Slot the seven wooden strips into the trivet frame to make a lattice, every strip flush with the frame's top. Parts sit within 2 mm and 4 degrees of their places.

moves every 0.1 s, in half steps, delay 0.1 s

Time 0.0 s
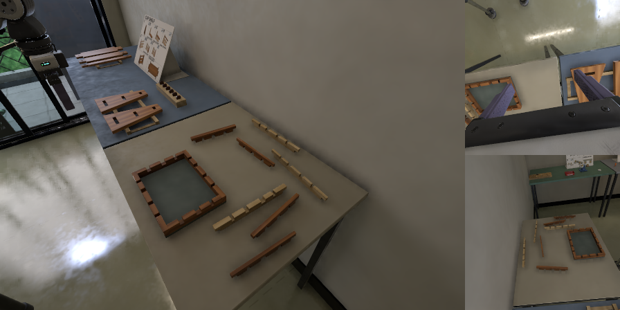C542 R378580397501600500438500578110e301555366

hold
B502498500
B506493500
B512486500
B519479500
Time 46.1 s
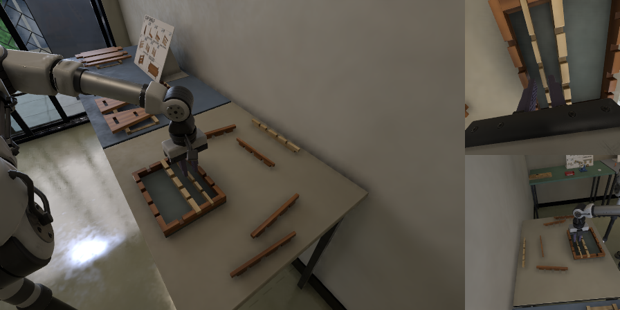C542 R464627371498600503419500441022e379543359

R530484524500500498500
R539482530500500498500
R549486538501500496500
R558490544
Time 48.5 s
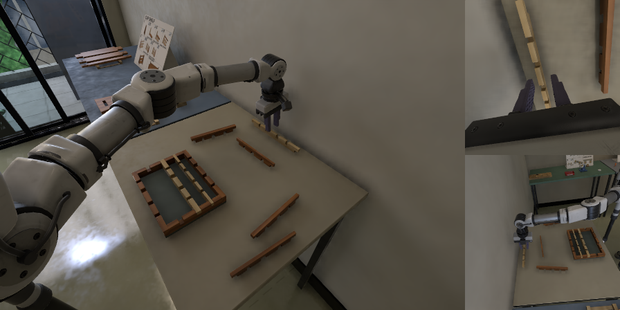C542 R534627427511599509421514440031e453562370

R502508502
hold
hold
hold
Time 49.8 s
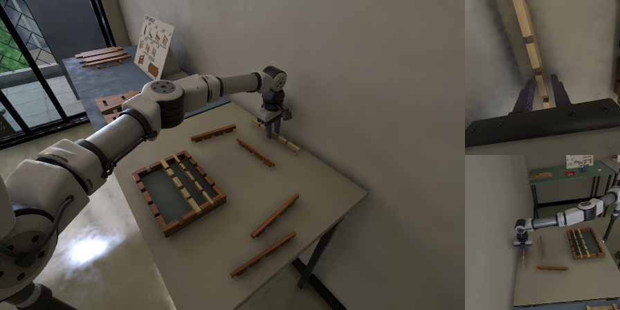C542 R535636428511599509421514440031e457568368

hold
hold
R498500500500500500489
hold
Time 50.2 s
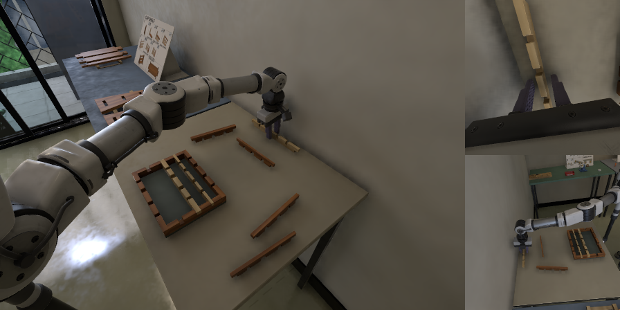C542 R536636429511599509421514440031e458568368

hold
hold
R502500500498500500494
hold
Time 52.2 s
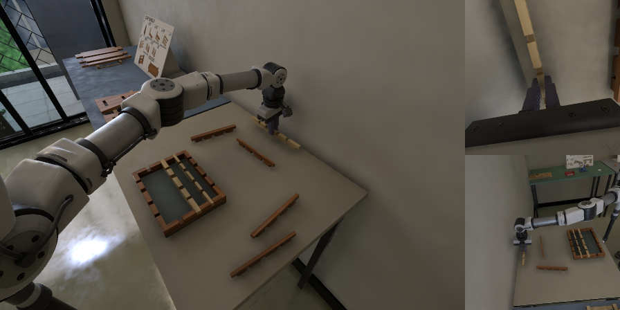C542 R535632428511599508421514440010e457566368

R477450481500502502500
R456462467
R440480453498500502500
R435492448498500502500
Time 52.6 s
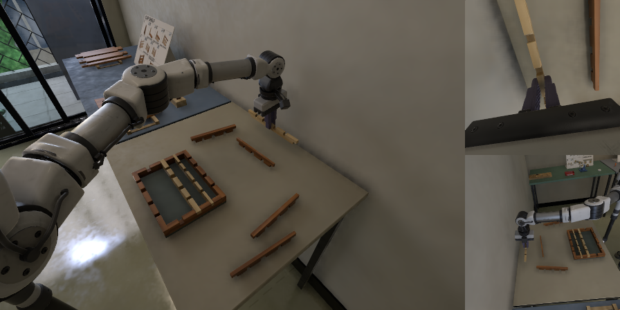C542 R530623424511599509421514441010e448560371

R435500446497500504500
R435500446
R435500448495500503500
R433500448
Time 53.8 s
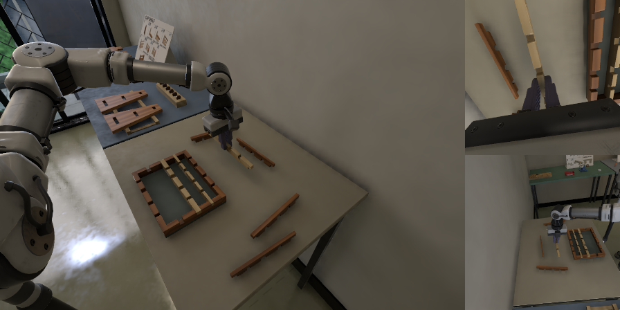C542 R490621392506600505420508441010e400548370

R436502451
R438502453497500504500
R438502451
R437502449497500504500
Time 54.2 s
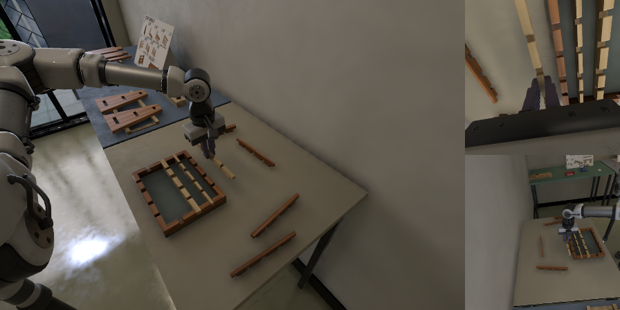C542 R477622383504600503420505441010e388545365

R437502449
R436500451498502502500
R438502453497502504500
R438502453
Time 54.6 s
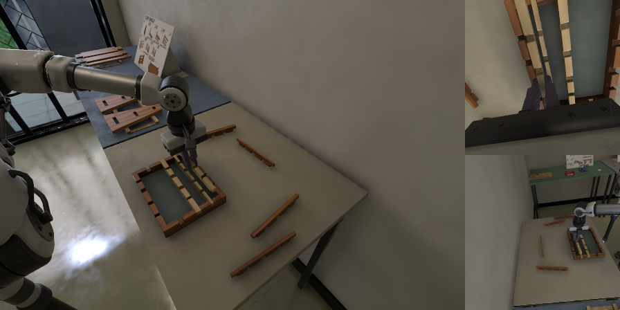C542 R464622372503600502419504442010e376543358

R438502451497500504500
R438500451
R442502454498500502500
R449504459498500502500
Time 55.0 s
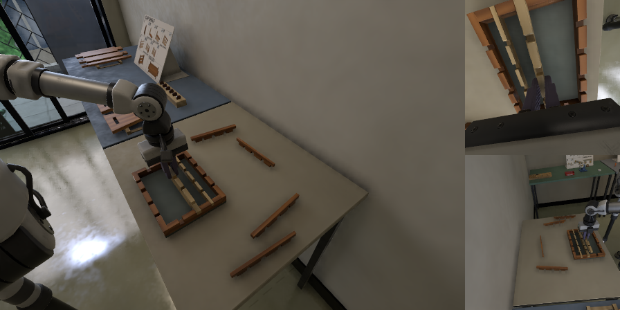C542 R451622363501600501419502442010e365541348

R463514472
R479522484498500502500
R491522492
R498514500
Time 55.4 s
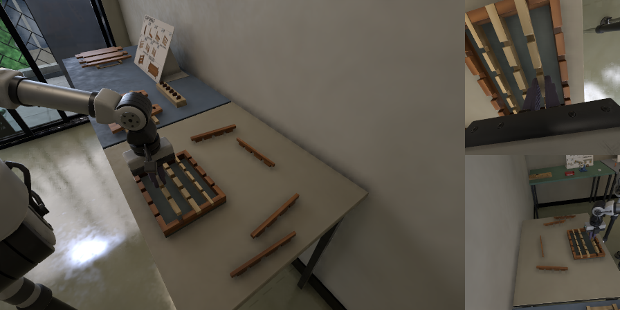C542 R445625357501600500419500442010e358541342

hold
hold
R502500500
hold
hold
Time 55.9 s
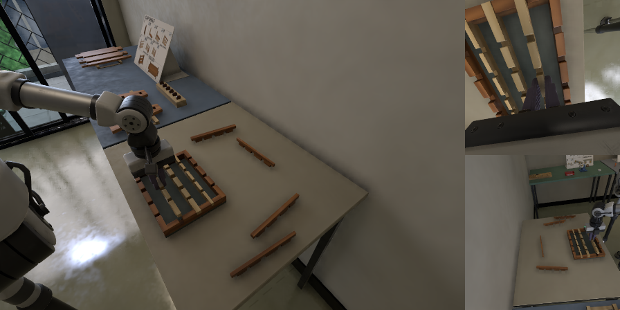C542 R445627357501600500419500442010e358542342

hold
R500502498
R501504496
R502506498
R502506500
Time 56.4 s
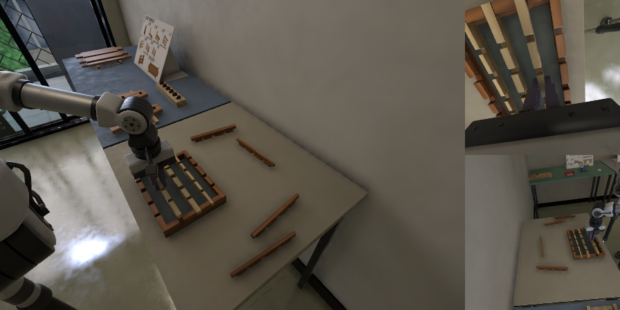C542 R445627357501600500419500442010e359542342

R500506500
R498506498
R498506498
R500506500
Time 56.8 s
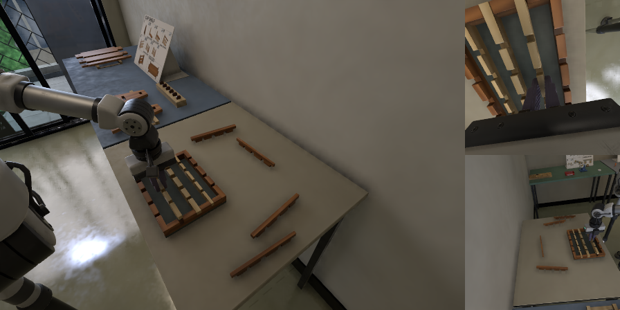C542 R445628357501600500419500442010e359543343

R500506500
R500506500
R500506500
hold
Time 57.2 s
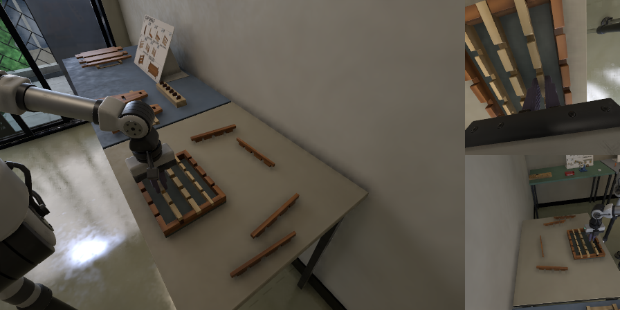C542 R445630357501600500419500442010e359543343

R500502500
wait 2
R500502500
hold
R498502502
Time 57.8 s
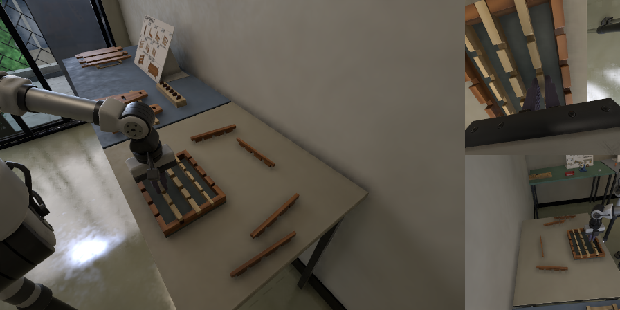C542 R445630357501600500419500442010e359544344

R498502500
R500504500
R500506500
R500506500
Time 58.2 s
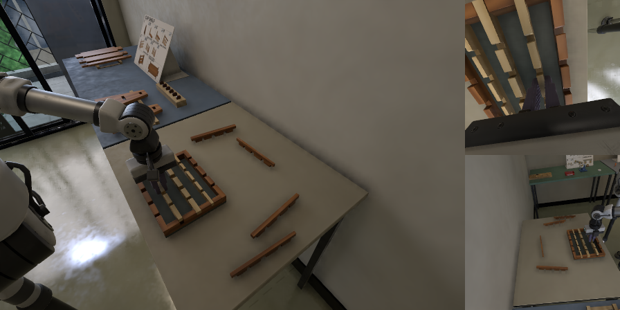C542 R445631357501600500419500442010e359544344

hold
R500504498
R498506498
R498506500
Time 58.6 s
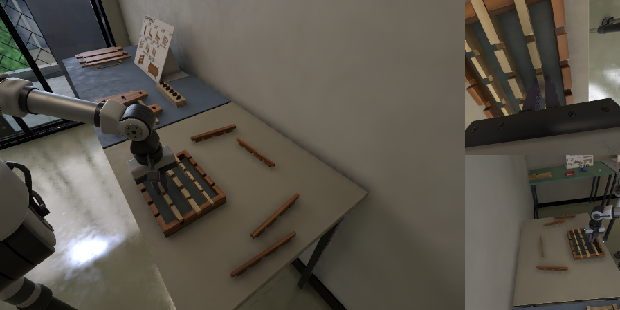C542 R445632357501600500419501442010e359545344

R498506500
R500506500
hold
R500504498
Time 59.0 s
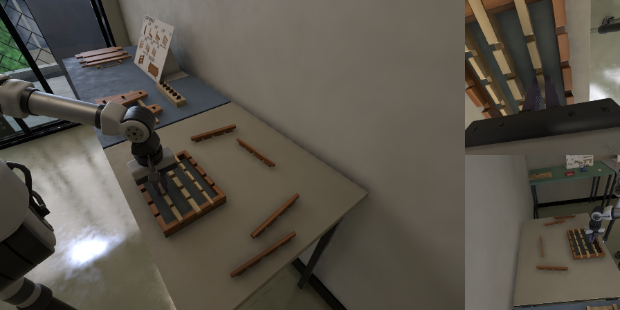C542 R445633357501600500419501442010e359545344

R500504498
R500506498
R500506500
R500506500
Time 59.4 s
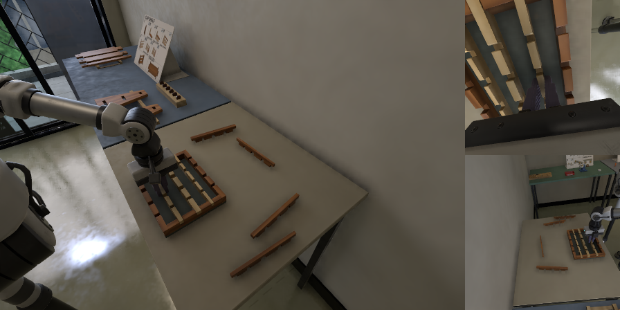C542 R445634357501600500419500442010e359546345

R500504500
R500506500
hold
R500500500
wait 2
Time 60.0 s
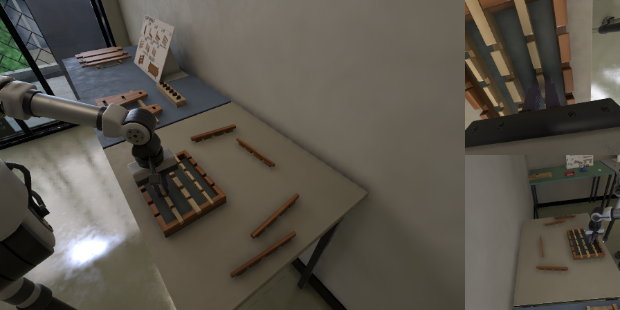C542 R445634357501600500419500442010e359546345

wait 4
R502500500500500500515
hold
hold
R500500500
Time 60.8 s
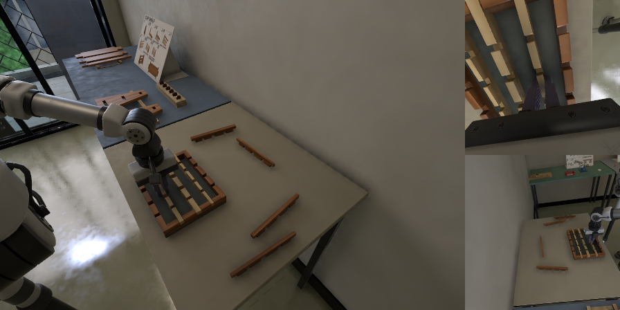C542 R445634357500600500419500442013e360546345

hold
R500496500
R500492500
R500484500
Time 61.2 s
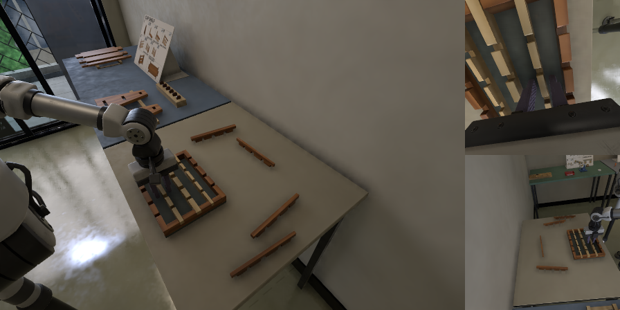C542 R445634357501600500419500442025e360546345

R500476500
R500472500
R500472500
R500478500
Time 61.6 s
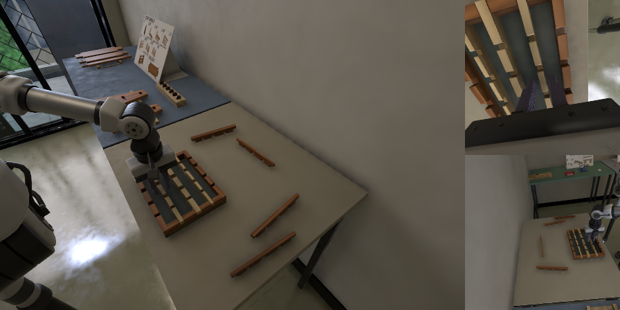C542 R445630357501600500419500442025e359543344

R500486500
hold
R500498500
hold
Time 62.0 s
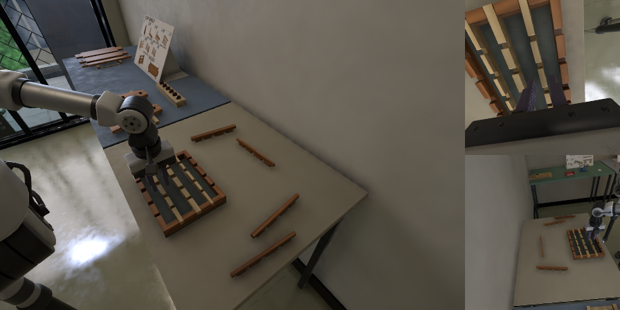C542 R445626357500600500419500442025e359542342

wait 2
R504498503
R509496506
R518490512
R529486516500500500504
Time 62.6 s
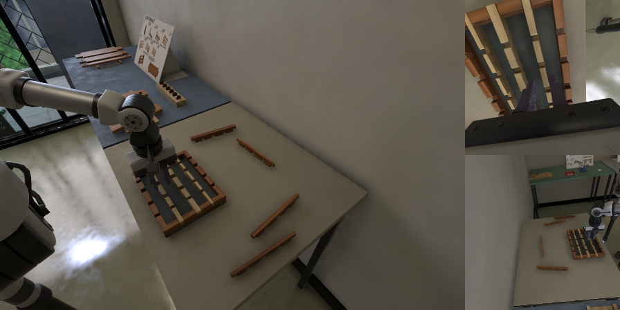C542 R446626358500600500419500442025e359541343

R540486524
R551486531500498500500
R564490537
R573494543502498500500
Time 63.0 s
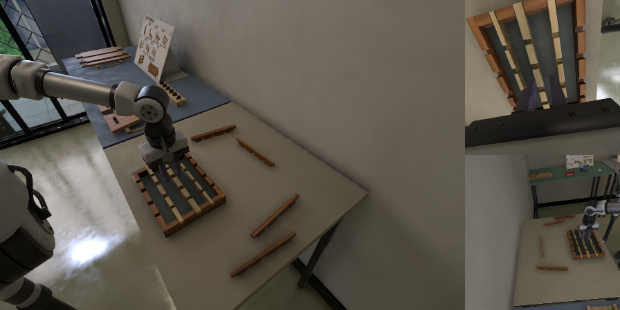C542 R455623363500600500419500441028e366541349

R578498546
R580500549500498500500
R580502551500498500500
R580504551
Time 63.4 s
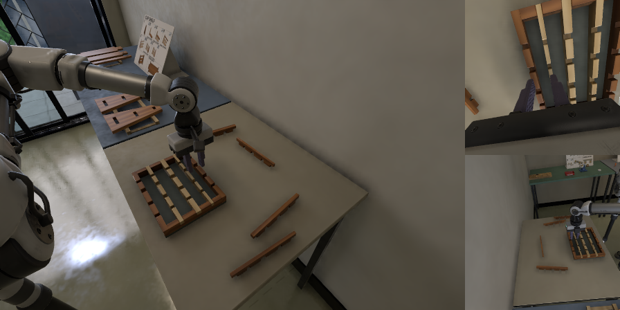C542 R471622372500600500420500440029e381542360

R580502549502498500500
R581500545502496500500
R581498545
R580498547
